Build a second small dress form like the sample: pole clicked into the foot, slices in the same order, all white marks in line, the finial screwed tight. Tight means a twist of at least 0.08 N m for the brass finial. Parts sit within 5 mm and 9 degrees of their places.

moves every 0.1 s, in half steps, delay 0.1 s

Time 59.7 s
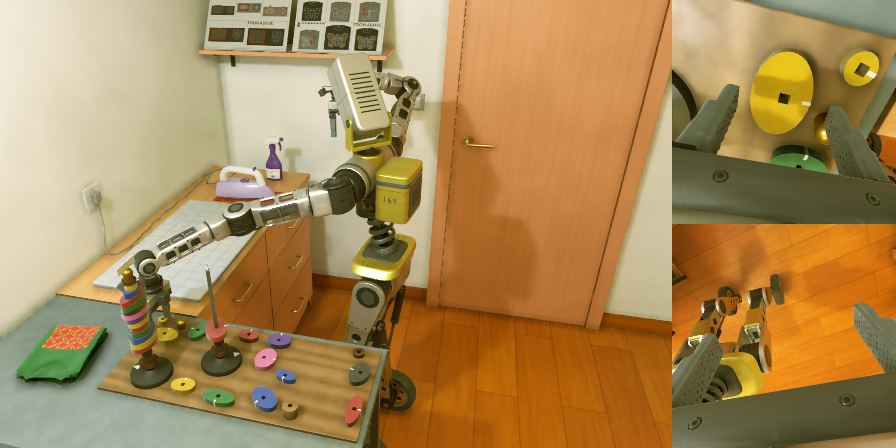C528 R504660746500600499543500590110e570625765 L364748565500600500528500596072e426676598

L507520497
L513540494500502500500
L511546495
L504538498
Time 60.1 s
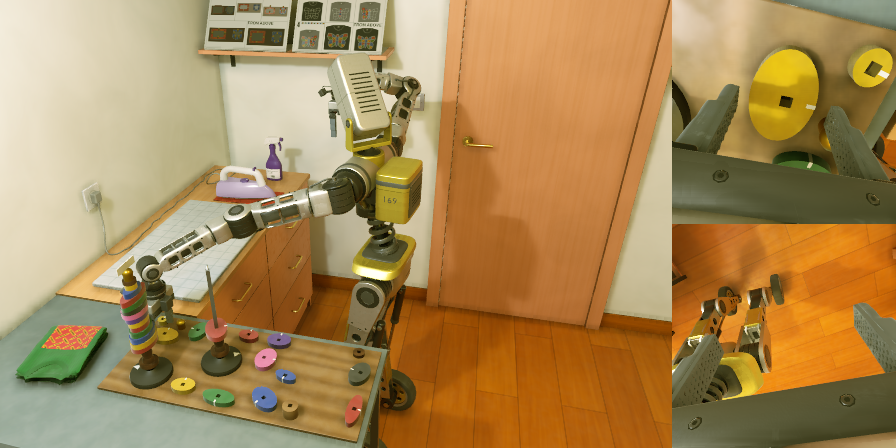C528 R504660746500600499543500590110e570625765 L366753564500600500529500596072e427679598

L501522498
hold
hold
L499500502500500500460
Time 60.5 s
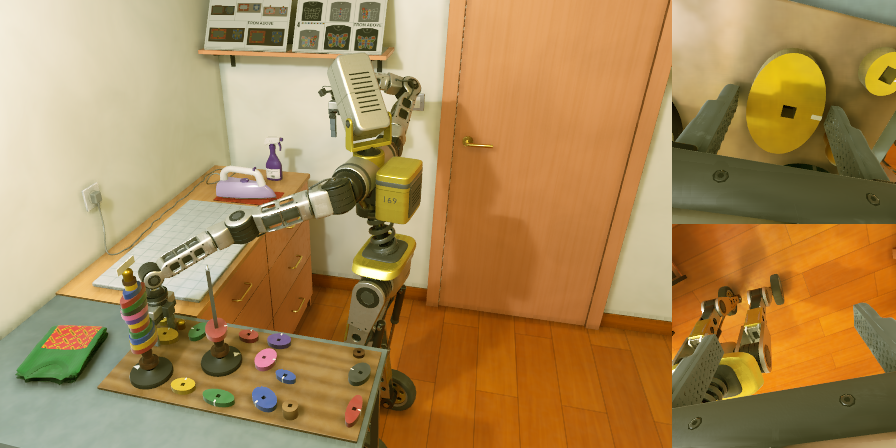C528 R504660746500600499543500590110e570625765 L366757564500600500529500596072e428682596

L499500502500500500460
L500500500500500500460
L500500500500500500490
L500500500500500500490
L500500500500500500490
hold
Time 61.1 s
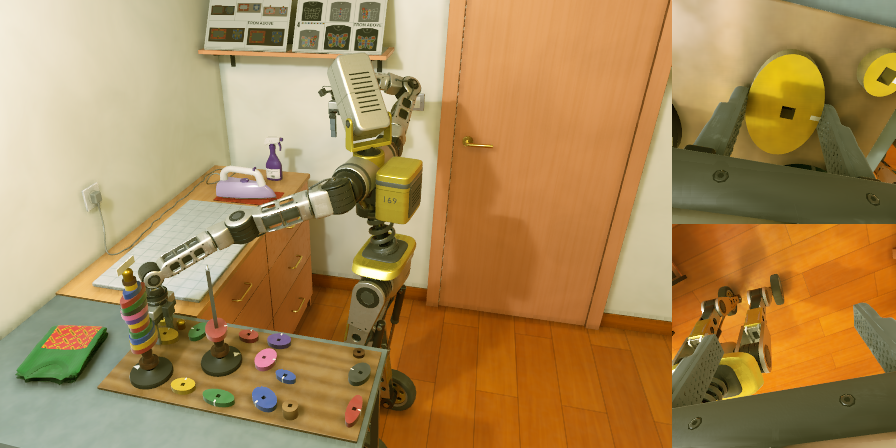C528 R504660746500600499543500590110e570625765 L366757564500600500529500596057e428682596

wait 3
L503474502
L507446504500502500500
L515420510500506500500
L524404511500508500500
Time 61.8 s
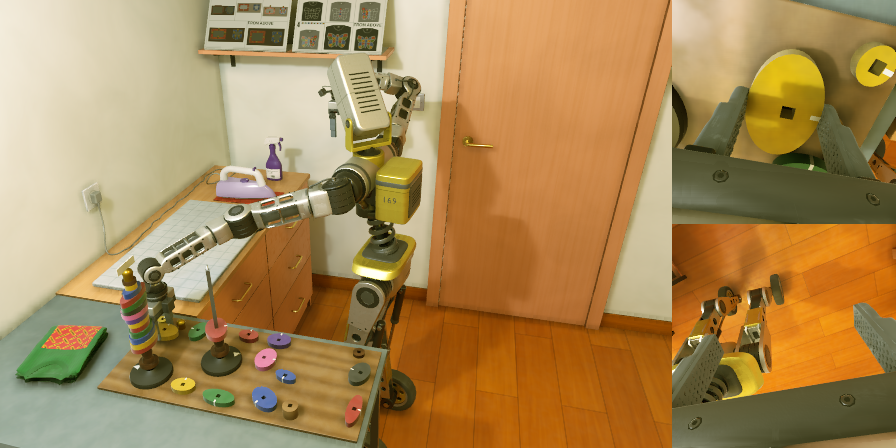C528 R504660746500600499543500590110e570625765 L367752565500600500530500596057e426678601

L532396516500508500500
L541394518498510499500
L546394518499514497500
L551396517499514497500
